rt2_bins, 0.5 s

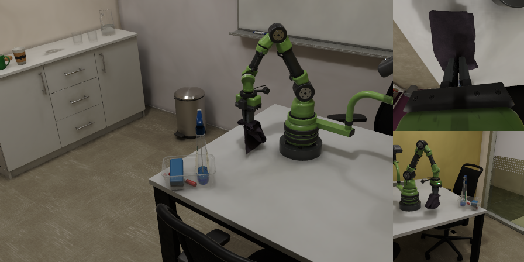R 144 -165 162, 0 0 -100, 0 100 0, 8. Camera 1471 820 960, -64 -62 -46, -67 74 -6

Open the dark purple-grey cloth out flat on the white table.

0 128 128 128 128 128 128 239
